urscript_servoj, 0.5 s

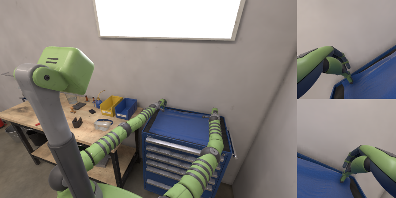R joints 31 86 83 30 -139 15 38, 1022 -478 1009, 65 -11 -75, 74 -13 66, 28, tips 15 20 147, 23 63 144, 7 63 143. L joints -18 98 -89 12 -92 -7 162, 1036 -6 1007, 65 -11 -76, -74 13 -66, 29, tips 15 -19 147, 24 -63 143, 6 -63 144. Torso joints 521. Camera -174 -262 1761, 83 29 -48, 33 -94 -1
servoj([0.5453, 1.4926, 1.4505, 0.5319, -2.4244, 0.2560, 0.6636]) # right
rq_move(194) # right
set_thumb([0.015, 0.020, 0.147]) # right
set_index([0.023, 0.063, 0.144]) # right
set_middle([0.007, 0.063, 0.143]) # right
servoj([-0.3120, 1.7060, -1.5544, 0.2104, -1.6069, -0.1183, 2.8325]) # left
rq_move(193) # left
set_thumb([0.015, -0.019, 0.147]) # left
set_index([0.024, -0.063, 0.143]) # left
set_middle([0.006, -0.063, 0.144]) # left
set_torso([0.521])

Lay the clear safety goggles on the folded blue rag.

servoj([0.6022, 1.3868, 1.4268, 0.6949, -2.2472, 0.4448, 0.5787]) # right
rq_move(190) # right
set_thumb([0.015, 0.018, 0.147]) # right
set_middle([0.006, 0.063, 0.143]) # right
servoj([-0.5069, 1.5793, -1.3678, 0.5534, -1.3481, -0.2414, 2.3621]) # left
rq_move(192) # left
set_thumb([0.015, -0.018, 0.146]) # left
set_index([0.024, -0.064, 0.143]) # left
set_torso([0.523])
